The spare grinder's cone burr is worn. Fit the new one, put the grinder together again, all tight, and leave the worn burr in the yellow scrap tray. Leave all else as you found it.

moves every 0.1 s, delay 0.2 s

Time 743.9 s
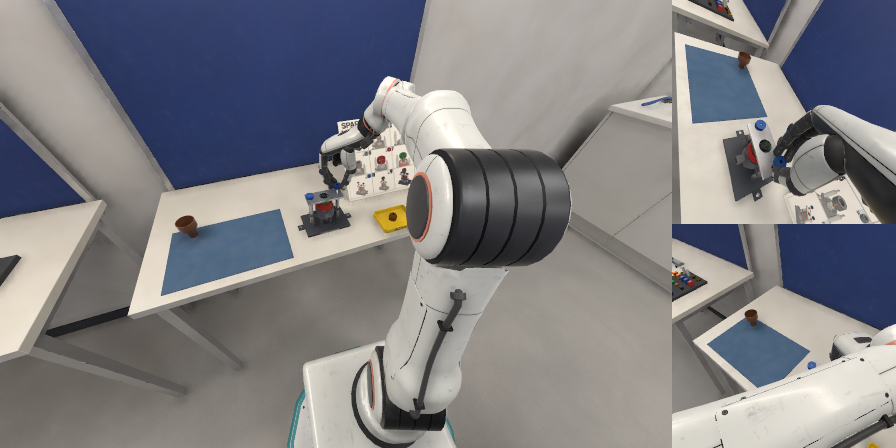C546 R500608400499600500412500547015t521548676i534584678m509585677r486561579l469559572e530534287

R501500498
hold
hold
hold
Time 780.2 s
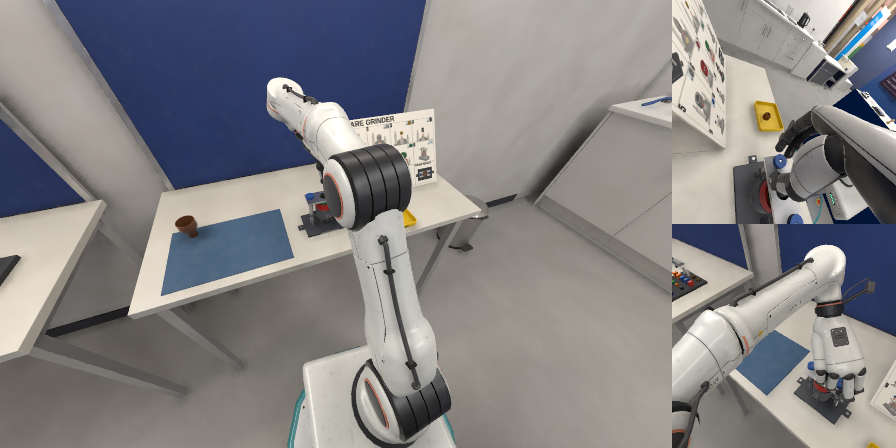C546 R499616402501600500595499469036t522537677i534595678m509595678r486556592l469556581e508550313

R500499498500474501500t499501500
R501499498501473500500
R501499499501473500500t499500500
R500498499501473500500
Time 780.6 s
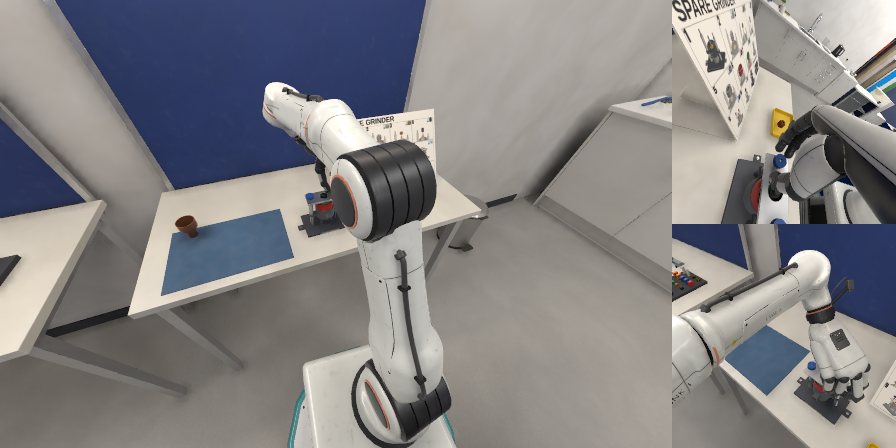C546 R500613401500600500600500506036t522538677i534595678m509595678r486557594l470556584e512541303

R501498499501473500500
R501498498501473500500
R501498498501474501500
R500498499501473501500
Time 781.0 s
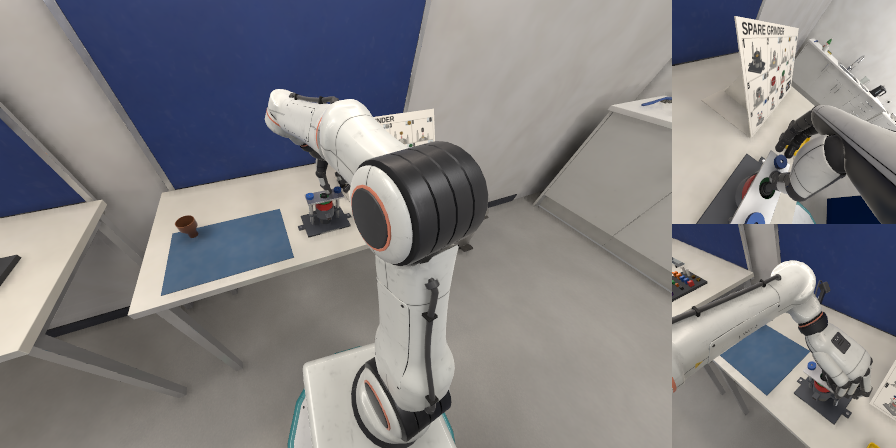C546 R500613401501600500591499541035t522539677i534595678m509595678r486557594l470556584e518536291

R501498499501473501500
R502498499501473500500
R501499499502473500500
R501499499502473501500
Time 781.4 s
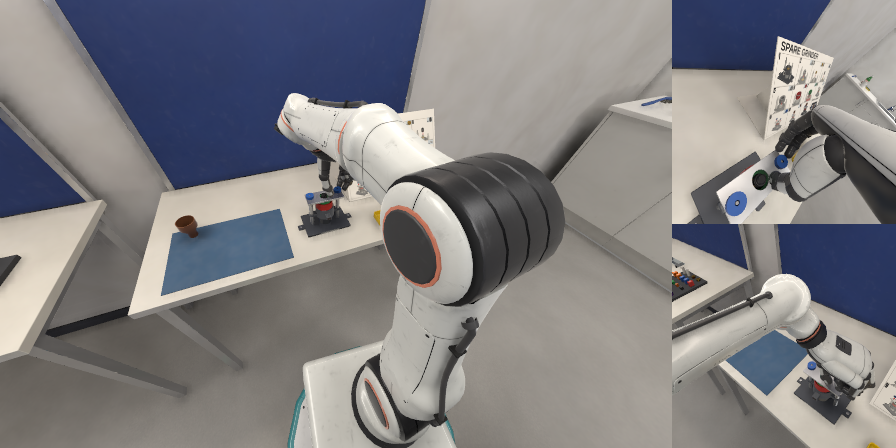C546 R499612401500600499564500577035t521538677i534595678m509595678r486557594l470556584e524533280

R501499499501474501500
R502499499501475501500
R502499499501476501500
R502499499501478501500
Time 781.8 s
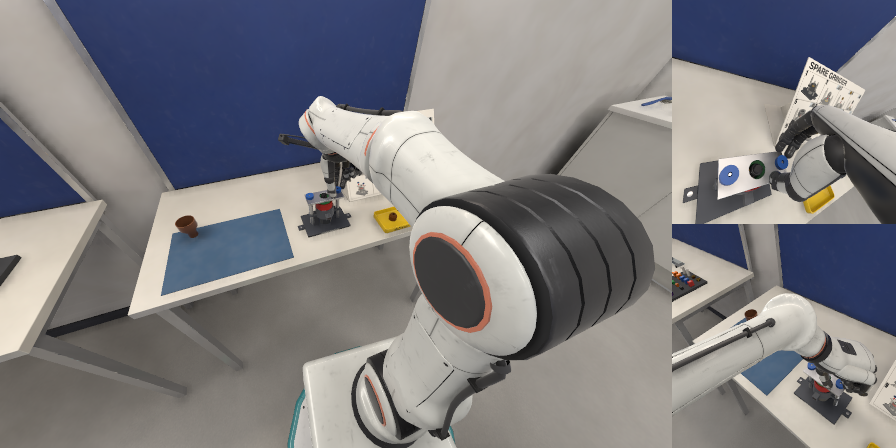C546 R499613401501600500533500594035t521538677i534595678m509595678r486557594l470556584e528532272

R501499500501480501500
R501499500500482501500
R502499500500483501500
R502499500500483501500
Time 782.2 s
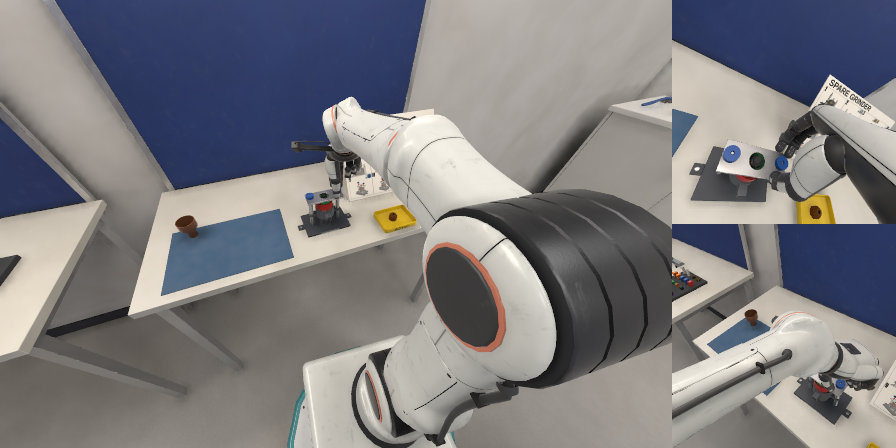C546 R499612400500600500497500600035t521538677i534595678m509595678r486557594l470556584e529532268

R501499499501484501500
R501499499501484501500
R501499499500483501500
R501500500500483501500
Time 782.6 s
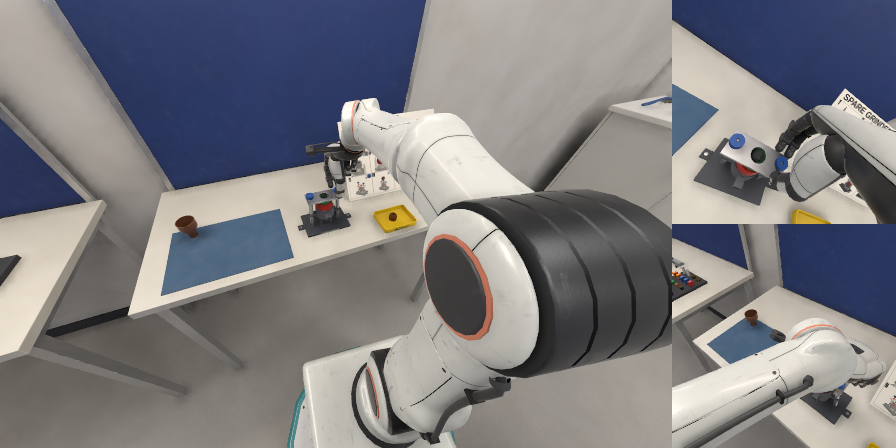C546 R499612400500600500475500597035t521538677i534595678m509595678r486557594l470556584e529532269

R501500500500483500500
R501500499500482500500
R500499500499480501500
R501499500499479501500
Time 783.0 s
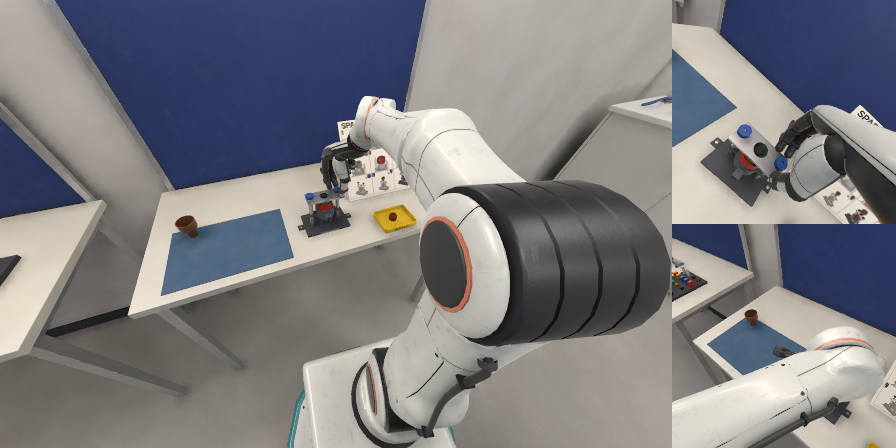C546 R499613400500600501451499587036t521538677i534595678m509595678r486557594l470556584e529532272

R501500500499477501500
R501500499499476501500
R501500500499475501500
R501499500499474500500
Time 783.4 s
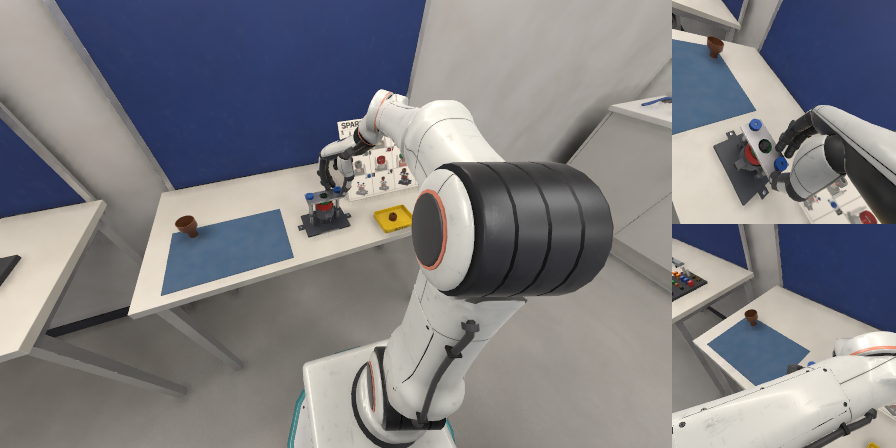C546 R499612400500600501422499563036t521538677i534595678m509595678r486557594l470556584e529533279

R501500499499473500500
R500500499499473500500
R500500499498473500500
R501500500498474500500
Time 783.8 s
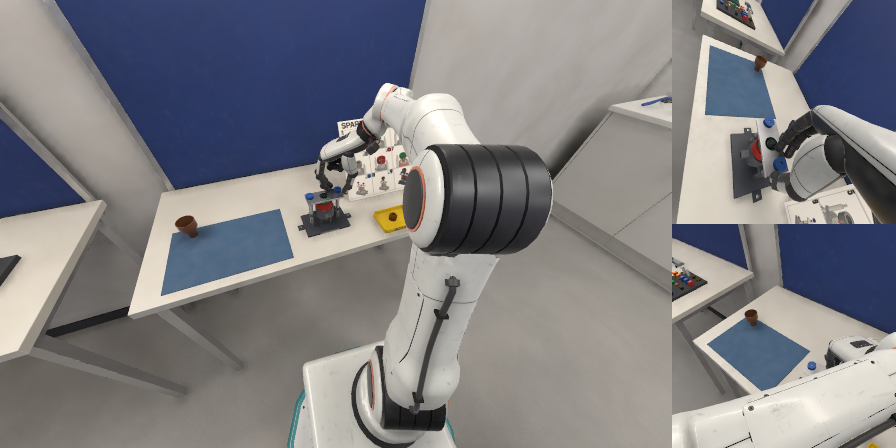C546 R500612400500600501404499528036t521538677i534595678m509595678r486557594l470556584e530535291

R501500500498474500500
R500500499498474500500
R500500499498474500500
R500500499499474499500
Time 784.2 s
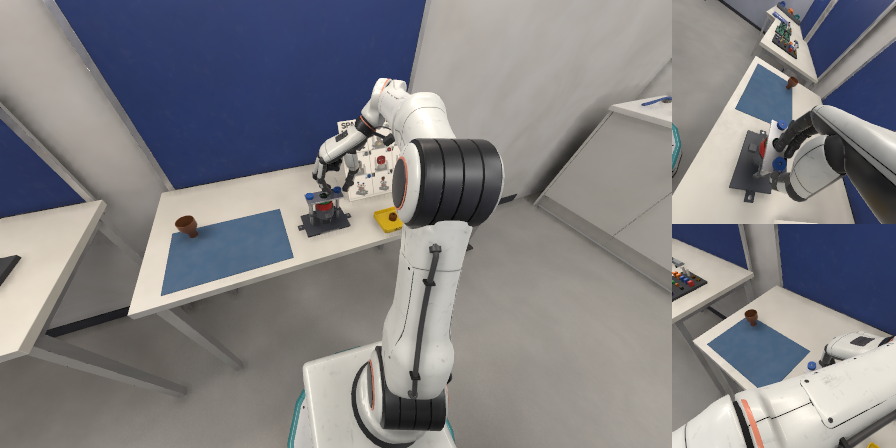C546 R500612400499600501401499488036t521538677i534595678m509595678r486557594l470556584e530540304

R500500499499479499500
R500500499498485499500
R501500499498492499500
hold
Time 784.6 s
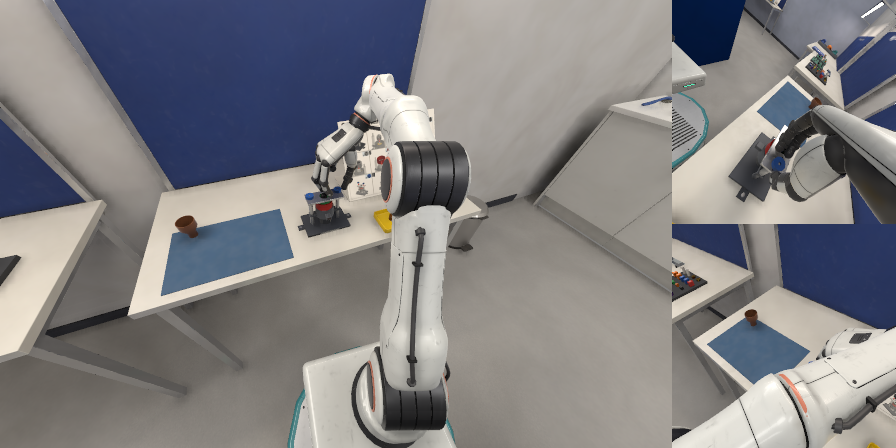C546 R500612400499600501411499455036t521538677i534595678m509595678r486557594l470556584e529546315

hold
hold
hold
Rt500505500i500496500m500495500
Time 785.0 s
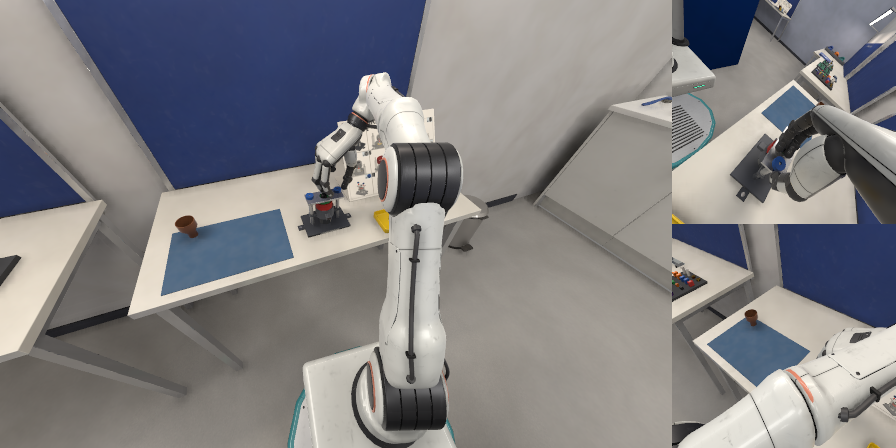C546 R500612400499600500413499451036t521538677i534595678m509595678r486557594l470556584e528547318

hold
Rt500505500m500495500
Rt500499500i500496500m500495500
Rt500499500m500495500
Ri500496500m500495500
